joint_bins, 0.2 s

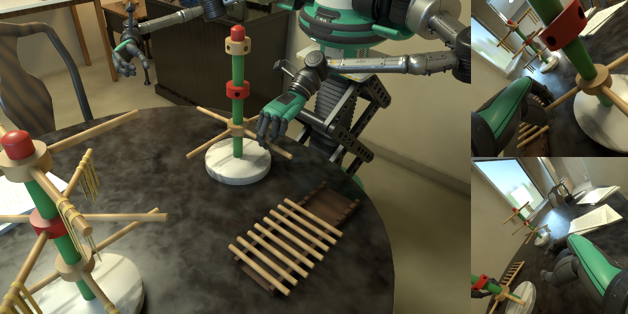R joints 63 50 -52 58 145 -57 -7, 638 -249 220, -11 96 -27, 99 11 1, 30, tips 15 24 124, 24 69 126, 6 69 125, -10 40 67, -21 39 59. L joints 91 62 -102 127 21 -67 87, 518 180 131, 28 4 -96, -96 -4 -28, 7, tips 15 -35 124, 23 -57 125, 6 -57 125, -10 -42 56, -22 -42 51. Torso joints 231. Base. Camera 1019 674 627, -50 -61 -61, -78 63 0

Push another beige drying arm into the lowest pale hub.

128 128 128 128 128 128 128 79 128 128 128 128 128 128 128 128 128 128 128 128 128 128 128 127 123 129 128 128 122 131 0 128 128 128 128 128 128 128 128 128 128 128 128 128 128 128 128 128 128 128
